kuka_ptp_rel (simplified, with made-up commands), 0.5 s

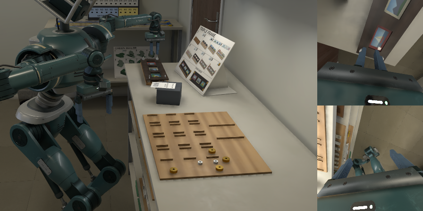R joints 118 72 -100 131 -73 97 -95, 320 -273 940, 0 0 -100, -44 -90 0, 110. L joints 80 114 -79 66 -87 93 -100, 127 757 888, 0 0 -100, -79 -62 0, 24. Torso joints 281. Base. Camera 977 -1362 1513, -33 86 -39, 93 37 3

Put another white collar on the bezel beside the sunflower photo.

R: PTP_REL {A1 -0.04, A2 0.04, A3 -0.03, A4 -0.06, A5 -0.04, A6 -0.02, A7 -0.10}
L: PTP_REL {A1 -0.01, A2 0.02, A3 0.06, A4 0.11, A5 -0.04, A6 0.04, A7 0.09}
SET_base({forward 12.9, left -18.3, turn_left -0.74})
